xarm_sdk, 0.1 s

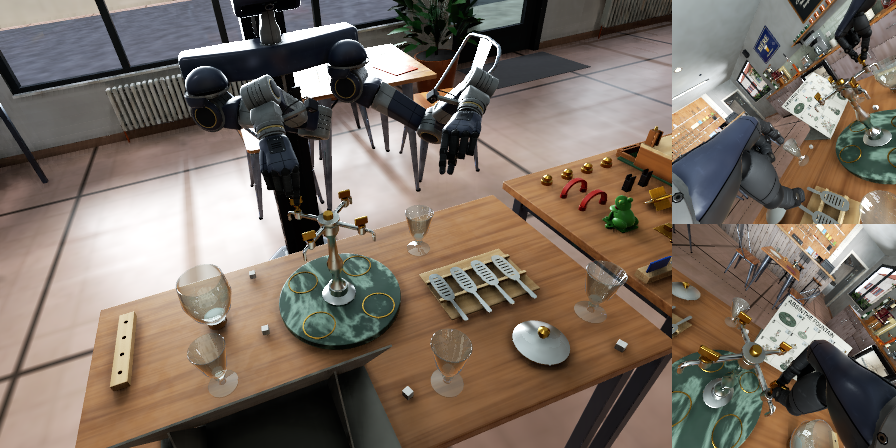R 551 -79 286, 16 0 -99, 99 -3 16, 0, tips 16 37 124, 17 52 126, 6 45 63, -11 43 56, -22 42 51. L 578 272 281, 36 -36 -86, -61 61 -50, 48, tips 15 -4 124, 15 -89 125, 6 -43 74, -10 -40 66, -21 -39 59. Base. Camera 1288 -164 765, -78 18 -61, 30 95 -10
right.set_servo_cartesian([550.8, -79.0, 286.4, 171.0, -0.5, 88.3])
right.set_gripper_position(0)
right.move_thumb(16.0, 37.4, 124.1)
right.move_index(16.5, 52.1, 125.8)
right.move_middle(6.1, 45.0, 63.0)
right.move_ring(-10.6, 42.6, 55.7)
right.move_little(-21.9, 42.0, 50.8)
left.set_servo_cartesian([578.2, 271.5, 281.3, -149.8, -0.1, -134.7])
left.set_gripper_position(422)
left.move_thumb(15.0, -3.8, 124.2)
left.move_index(15.2, -89.3, 125.4)
left.move_middle(5.7, -43.5, 73.9)
left.move_ring(-9.7, -39.9, 65.8)
left.move_little(-21.2, -38.8, 59.5)
base.move(0.0, 0.0, 0.0)

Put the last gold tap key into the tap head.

right.set_servo_cartesian([550.5, -79.4, 284.2, 171.0, -0.4, 88.3])
right.set_gripper_position(2)
right.move_thumb(20.1, 59.0, 115.1)
right.move_index(21.1, 29.4, 115.2)
right.move_middle(6.1, 45.1, 63.0)
right.move_ring(-10.8, 42.8, 55.4)
right.move_little(-21.2, 41.1, 51.5)
left.set_servo_cartesian([578.1, 271.6, 281.3, -149.8, -0.1, -134.7])
left.set_gripper_position(420)
left.move_thumb(14.8, -3.6, 124.0)
left.move_middle(5.7, -43.5, 74.0)
left.move_ring(-9.7, -39.9, 65.9)
left.move_little(-21.1, -38.8, 59.5)
